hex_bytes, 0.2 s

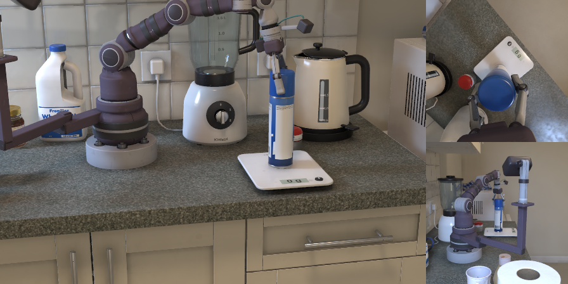R 152 366 1499, 24 97 -7, -29 0 -96, 56. Camera 571, 0 31 95, 100 1 0

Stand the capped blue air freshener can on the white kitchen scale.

7F480C8098008008007E7
